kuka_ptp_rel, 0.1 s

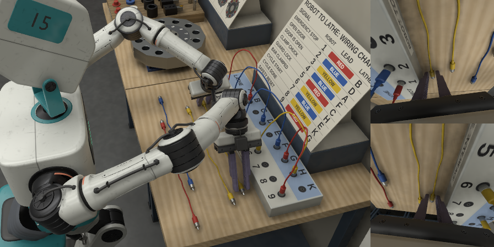R joints 112 3 -124 63 -73 98 -38, 543 -166 17, -2 -50 -87, 100 -5 0, 23. L joints 116 13 -127 74 -77 91 -39, 553 224 17, 5 50 -87, -100 1 -6, 24. Torso joints 220. Base. Camera 184 -823 973, 20 69 -69, 96 -28 0

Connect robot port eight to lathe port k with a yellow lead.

R: GRIP(0.5)
L: GRIP(0.0)
